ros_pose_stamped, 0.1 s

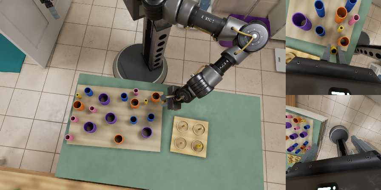R 453 59 428, 0 0 -100, 0 -100 0, 110. L 138 582 144, 35 -18 -92, -44 -90 1, 18. Camera 363 748 1101, -14 -25 -96, -91 41 3
right_pose: {position: {x: 0.4527, y: 0.0594, z: 0.4277}, orientation: {x: 1.000, y: 0.000, z: 0.000, w: 0.000}}
right_gripper: {position: 0.1100}
left_pose: {position: {x: 0.1384, y: 0.5817, z: 0.1440}, orientation: {x: 0.954, y: -0.222, z: 0.194, w: 0.049}}
left_gripper: {position: 0.0180}

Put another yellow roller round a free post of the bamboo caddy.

right_pose: {position: {x: 0.4529, y: 0.0595, z: 0.4275}, orientation: {x: 1.000, y: 0.000, z: 0.000, w: 0.000}}
left_pose: {position: {x: 0.1221, y: 0.6056, z: 0.1427}, orientation: {x: 0.969, y: -0.141, z: 0.198, w: 0.030}}
left_gripper: {position: 0.0092}
